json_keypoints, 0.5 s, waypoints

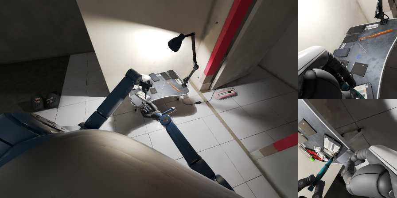R 653 373 364, 31 87 37, 13 35 -93, 0, tips 46 111 135, 41 156 173, 7 57 91, -14 54 83, -31 53 78. L 732 397 393, 3 1 -100, -99 -12 -4, 4, tips 22 -55 177, 34 -80 178, 9 -81 177, -14 -61 79, -32 -60 72. Camera 123 39 1115, 57 30 -76, 47 -88 0
{"right": {"points": [615.6, 268.2, 318.8, 652.1, 369.3, 373.0, 654.6, 376.4, 354.5], "thumb": [46.4, 110.8, 134.5], "index": [40.9, 156.1, 172.8], "middle": [7.5, 57.3, 90.5], "ring": [-14.0, 53.6, 83.3], "little": [-31.2, 52.8, 77.6]}, "left": {"points": [727.9, 395.6, 512.8, 719.9, 395.7, 392.4, 744.1, 398.6, 393.3], "thumb": [21.8, -54.6, 176.6], "index": [34.4, -80.1, 177.8], "middle": [8.6, -80.7, 177.5], "ring": [-14.2, -61.3, 79.4], "little": [-31.5, -59.8, 72.3]}}

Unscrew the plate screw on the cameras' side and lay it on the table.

{"right": {"thumb": [46.3, 111.7, 134.7], "index": [40.9, 156.5, 172.3], "middle": [7.5, 57.3, 90.4], "ring": [-14.1, 53.7, 83.2], "little": [-30.9, 52.9, 77.4]}, "left": {"points": [730.8, 406.2, 514.0, 726.2, 407.4, 393.7, 741.8, 394.9, 394.6], "thumb": [23.3, -69.5, 171.7], "index": [32.0, -72.6, 174.9], "middle": [8.2, -73.0, 174.5], "ring": [-14.4, -61.5, 79.1], "little": [-31.0, -59.9, 72.4]}}
